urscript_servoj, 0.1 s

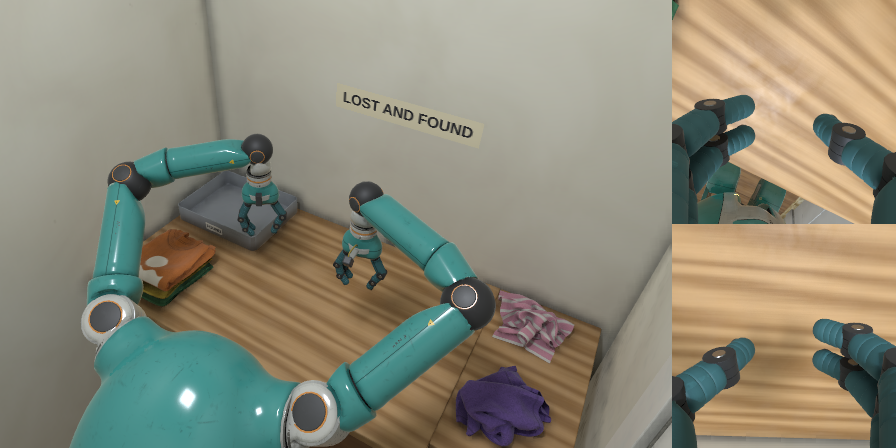R joints 153 72 -93 105 123 -95 -26, 455 -158 1022, 0 0 -100, -1 100 0, 39, tips 0 -29 146, 12 27 147, -12 27 147. L joints 145 64 -86 90 -63 99 -5, 517 138 1022, 0 0 -100, 44 -90 0, 39, tips 0 29 146, 12 -28 147, -12 -28 147. Torso joints 335. Base. Camera -367 -441 1885, 72 30 -63, 42 -91 4
servoj([2.6786, 1.2609, -1.6236, 1.8388, 2.1464, -1.6530, -0.4570]) # right
rq_move(176) # right
set_thumb([0.000, -0.029, 0.146]) # right
set_index([0.012, 0.027, 0.147]) # right
set_middle([-0.012, 0.027, 0.147]) # right
servoj([2.5321, 1.1084, -1.4990, 1.5720, -1.0965, 1.7325, -0.0883]) # left
rq_move(175) # left
set_thumb([0.000, 0.029, 0.146]) # left
set_index([0.012, -0.028, 0.147]) # left
set_middle([-0.012, -0.028, 0.147]) # left
set_torso([0.335])
set_base([0.000, 0.000, 0.0000])

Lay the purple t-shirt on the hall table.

servoj([2.6792, 1.2593, -1.6238, 1.8382, 2.1468, -1.6542, -0.4563]) # right
rq_move(175) # right
set_thumb([0.000, -0.028, 0.146]) # right
servoj([2.5323, 1.1107, -1.4986, 1.5750, -1.0971, 1.7306, -0.0871]) # left
set_index([0.012, -0.027, 0.147]) # left
set_middle([-0.012, -0.027, 0.147]) # left
set_base([0.001, 0.002, -0.0960])
